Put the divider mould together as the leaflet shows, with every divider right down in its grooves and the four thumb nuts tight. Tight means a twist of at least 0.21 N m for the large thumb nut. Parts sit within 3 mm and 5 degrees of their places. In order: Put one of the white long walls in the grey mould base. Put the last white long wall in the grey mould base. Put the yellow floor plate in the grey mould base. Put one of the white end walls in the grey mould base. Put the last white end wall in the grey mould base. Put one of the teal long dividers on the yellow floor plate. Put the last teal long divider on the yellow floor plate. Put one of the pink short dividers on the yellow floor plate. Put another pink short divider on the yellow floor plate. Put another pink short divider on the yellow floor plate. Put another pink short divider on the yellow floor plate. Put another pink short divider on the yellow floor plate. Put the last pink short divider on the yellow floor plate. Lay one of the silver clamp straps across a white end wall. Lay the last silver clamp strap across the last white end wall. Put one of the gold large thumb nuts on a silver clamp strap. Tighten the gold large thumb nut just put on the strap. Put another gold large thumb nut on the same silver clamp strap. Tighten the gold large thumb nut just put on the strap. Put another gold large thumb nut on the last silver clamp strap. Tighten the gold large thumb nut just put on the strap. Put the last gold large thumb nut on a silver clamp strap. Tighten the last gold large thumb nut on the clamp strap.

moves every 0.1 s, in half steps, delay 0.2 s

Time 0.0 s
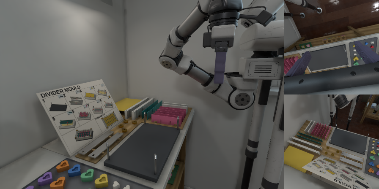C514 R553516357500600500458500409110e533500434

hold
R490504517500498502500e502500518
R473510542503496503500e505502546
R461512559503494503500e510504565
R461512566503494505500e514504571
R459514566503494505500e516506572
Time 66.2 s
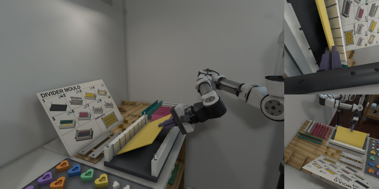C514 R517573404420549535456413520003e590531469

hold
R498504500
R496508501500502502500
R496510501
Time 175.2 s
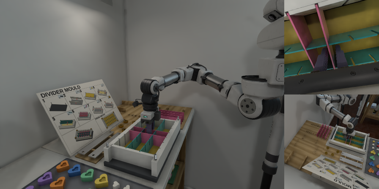C514 R508590415500600500541500591020e575523474

R504456499
R502446501
R503438505
R505436513
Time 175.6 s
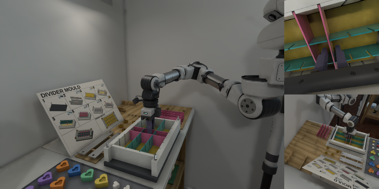C514 R508583415500600500541500591020e577519474

R515452533
R524470554
R532488568
R537496575500502500500
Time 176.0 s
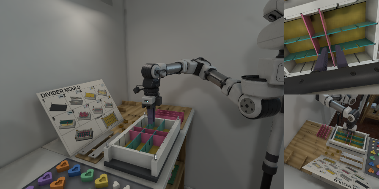C514 R510572420500600501541500591020e584515475

R541500580
R541500580
R539500581
R539500583
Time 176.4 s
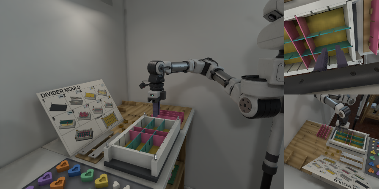C514 R518571435499600500542500591020e599517480

R540500587e568522510
R541498589
R538500587
R538500585
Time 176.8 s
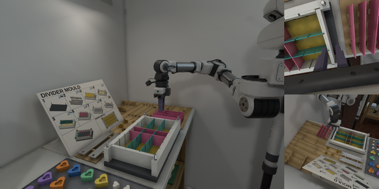C514 R527571455499600500541500591020e613522482

R537502583
R539502583
R539502581
R538504577
